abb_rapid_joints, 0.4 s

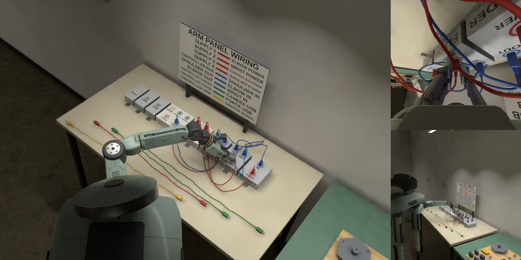R joints -17 97 85 95 -110 -50 -162, 675 -451 81, -3 -72 -70, 100 -5 1, 15. Torso joints 604. Base. Camera -503 -146 1586, 66 -7 -74, -5 -100 6
MoveAbsJ [-16.9,97.3,85.1,95.1,-110.5,-49.8,-161.7], vmax, fine, tool0;
g_MoveTo 15.0;
Set_torso [603.7];
Set_base [0.0,0.0,0.0];

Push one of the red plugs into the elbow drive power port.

MoveAbsJ [-17.0,97.2,85.2,95.3,-110.3,-49.7,-161.7], vmax, fine, tool0;
g_MoveTo 28.2;
Set_base [0.2,0.1,0.0];
